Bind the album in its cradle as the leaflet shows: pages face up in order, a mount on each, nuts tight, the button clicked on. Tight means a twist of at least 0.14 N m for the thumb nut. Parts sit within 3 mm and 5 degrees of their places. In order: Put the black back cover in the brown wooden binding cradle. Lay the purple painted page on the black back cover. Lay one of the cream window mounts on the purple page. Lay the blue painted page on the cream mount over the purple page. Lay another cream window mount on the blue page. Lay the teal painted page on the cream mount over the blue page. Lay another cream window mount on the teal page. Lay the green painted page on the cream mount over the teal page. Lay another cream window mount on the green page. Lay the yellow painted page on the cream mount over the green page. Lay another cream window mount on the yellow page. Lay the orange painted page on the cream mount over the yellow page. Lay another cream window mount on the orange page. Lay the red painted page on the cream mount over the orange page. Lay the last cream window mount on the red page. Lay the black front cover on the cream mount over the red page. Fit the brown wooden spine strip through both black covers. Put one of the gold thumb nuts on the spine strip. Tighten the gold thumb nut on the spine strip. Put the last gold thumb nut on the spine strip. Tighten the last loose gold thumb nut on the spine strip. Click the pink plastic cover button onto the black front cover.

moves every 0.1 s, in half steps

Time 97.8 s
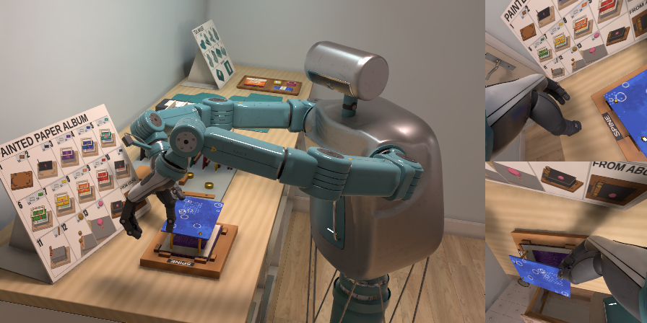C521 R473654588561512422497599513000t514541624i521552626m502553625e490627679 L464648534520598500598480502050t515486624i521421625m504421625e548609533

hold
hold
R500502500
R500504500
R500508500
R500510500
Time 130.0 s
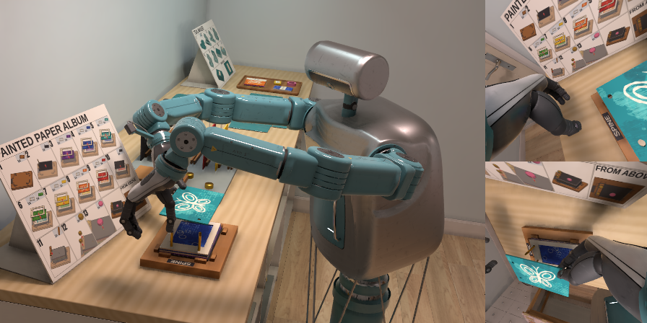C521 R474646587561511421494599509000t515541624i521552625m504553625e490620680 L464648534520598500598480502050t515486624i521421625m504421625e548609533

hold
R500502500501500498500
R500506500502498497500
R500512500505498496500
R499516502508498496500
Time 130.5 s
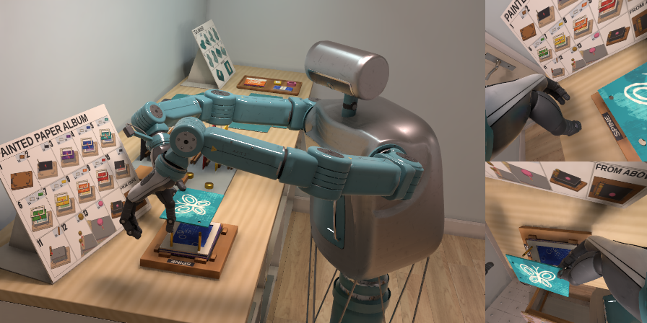C521 R473648587562511422496599511000t515541624i521552625m504553625e490621679 L464648534520598500598480502050t515486624i521421625m504421625e548609533

R499518502508496496500
R500518503506496495500
R502514501
R500510500503498500500
hold
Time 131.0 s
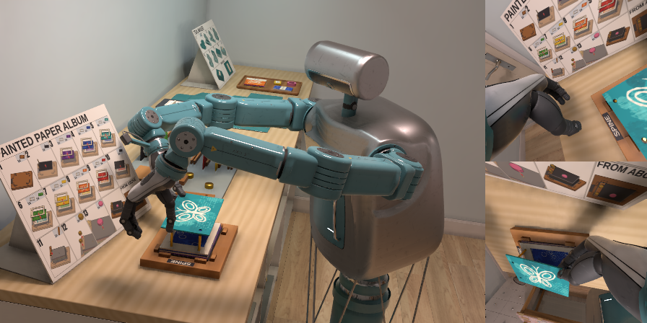C521 R473652588564513425498599516000t515541624i521552625m504553625e491623674 L464648534520598500598480502050t515486624i521421625m504421625e548609533

R500502500501500498500
hold
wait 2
R499500502
R500502503
R500504503500502500500
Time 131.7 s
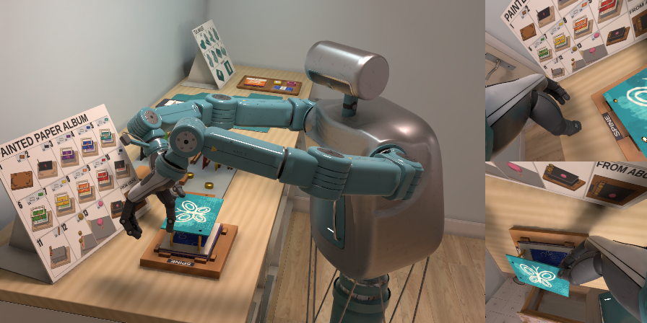C521 R473652588564513424499599516000t515541624i521552625m504553625e491623674 L464648534520598500598480502050t515486624i521421625m504421625e548609533

R499506502
R500506500
R500506500
R500506500
hold
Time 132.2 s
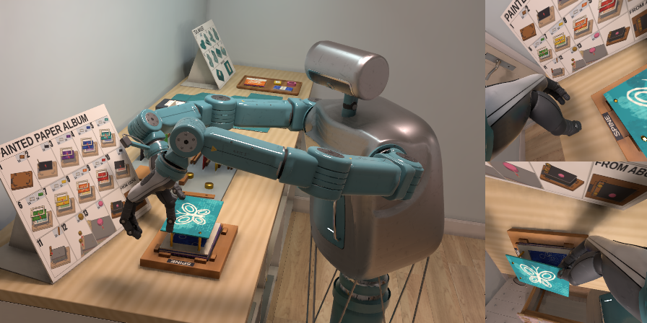C521 R473654588563513424499599516000t515541624i521552625m504553625e491624675 L464648534520598500598480502050t515486624i521421625m504421625e548609533

R500502500
R500502500
Rt505535480m501486492
hold
hold
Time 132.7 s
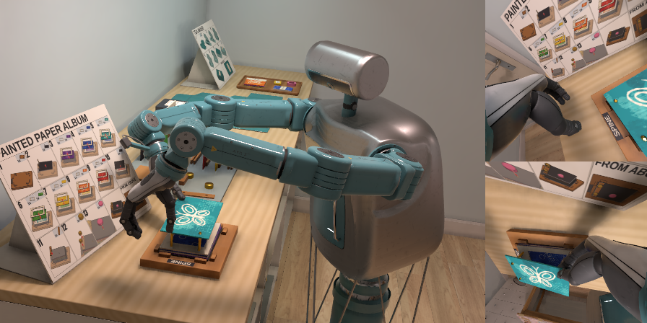C521 R473654588563513424499599516000t515541624i521551625m508553625e491624675 L464648534520598500598480502050t515486624i521421625m504421625e548609533

R500502500m497490494
hold
R500506500
R500508500t507536480m498487493
R500510500
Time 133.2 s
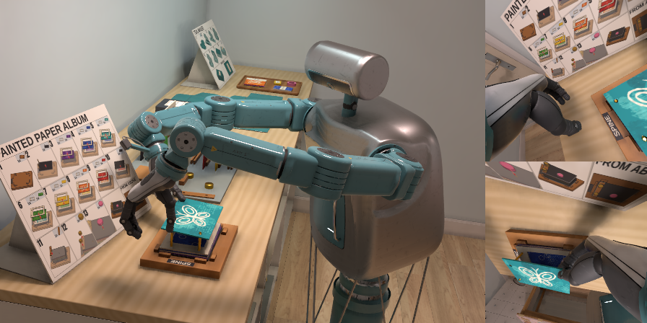C521 R473655588564513424499599516000t514541624i521551625m505554625e491625675 L464648534520598500598480502050t515486624i521421625m504421625e548609533

R500508500m500486492
R500506500m503484491
R500504500
hold
Rm501486492
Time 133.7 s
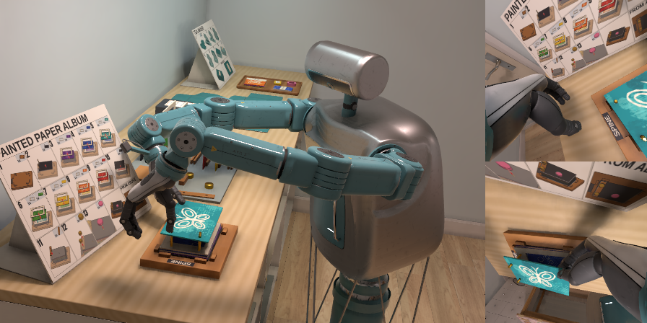C521 R473657588563513424499599516000t515541624i521551625m505553625e491625675 L464648534520598500598480502050t515486624i521421625m504421625e548609533

hold
hold
Rt503520492i498487494m504493497
Rt501500500i501500500m502499500
Rt501499500i501501500m502501500
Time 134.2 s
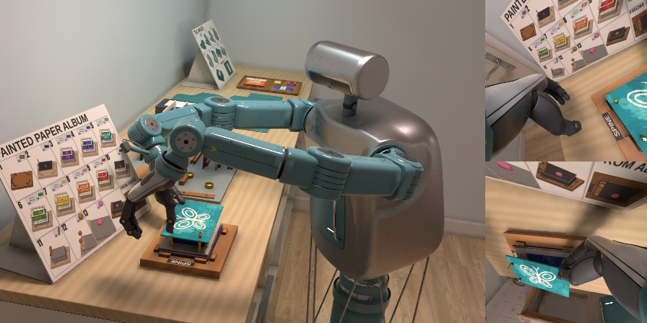C521 R473657588563513424499599516000t514540624i519552625m503553625e491625675 L464648534520598500598480502050t515486624i521421625m504421625e548609533

Rt501499500i502501500m500502500
Rt500499499i500501499m500503499
Rt500498500i500502500m500503500
Rt500495500i500507500m501505500
Ri500506500
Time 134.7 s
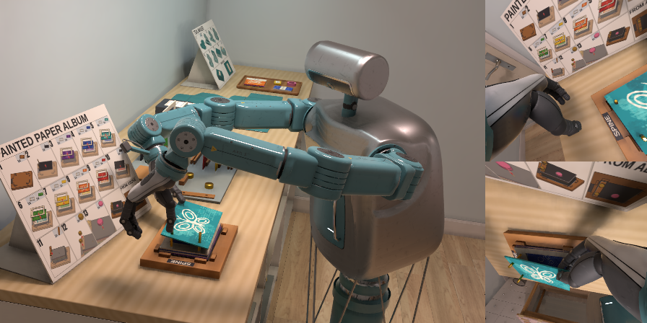C521 R473657588563513424499599516006t515536624i521556625m503558625e491625675 L464648534520598500598480502050t515486624i521421625m504421625e548609533

Rt500497500
hold
hold
hold
R501500506
R505500511
